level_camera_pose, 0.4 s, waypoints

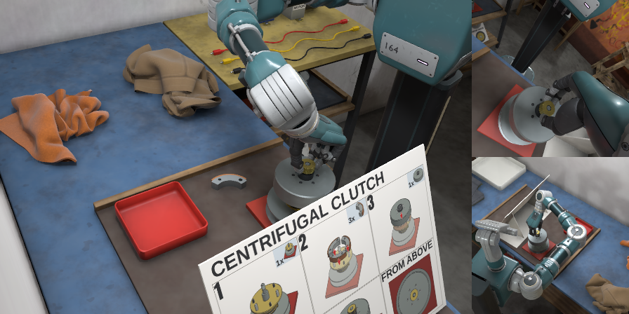R 168 581 655, 1 100 0, 80 -1 60, 20, tips 15 28 124, 25 63 125, 6 63 125, -10 43 56, -22 42 50. Base. Camera 743, 4 66 75, 100 -6 0
R542645414501600500580499560020t500500500i500500500m500500500r500500500l500500500 B500500500

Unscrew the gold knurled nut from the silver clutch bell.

R542645413500600500504500600005t501510498i499495499m500496499r500499500
